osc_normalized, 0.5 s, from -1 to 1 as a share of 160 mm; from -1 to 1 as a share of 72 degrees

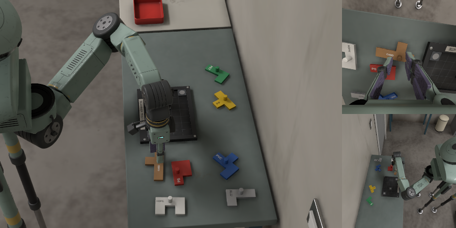R 564 -117 949, 0 0 -100, -3 100 0, 32. Base. Camera 426 -1115 2262, 11 65 -75, 98 -17 0

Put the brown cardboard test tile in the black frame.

[0.001, 0.001, -0.118, -0.002, 0.001, 0.000, 0.88, 0.000, 0.000, 0.000]
